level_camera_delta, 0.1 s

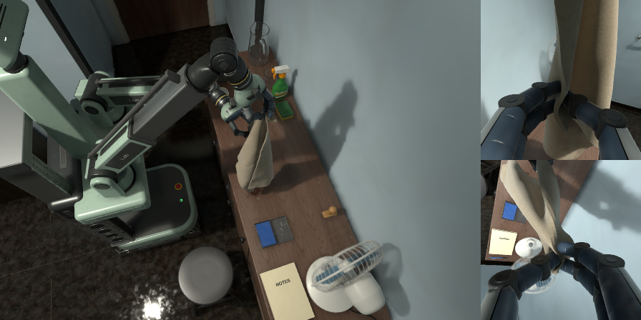R 71 741 521, 45 89 -3, 66 -31 69, 0, tips 0 -8 143, 12 4 145, -12 4 146. L 38 970 590, 63 14 -76, -77 1 -64, 0, tips 0 6 146, 12 -5 147, -12 -6 147. Camera 2134, 0 89 45, 100 0 0

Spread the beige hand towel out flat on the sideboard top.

R499501500502505501500t500533476i500473483m500470480 L493487526515502505500t500461470i500532480m500531480
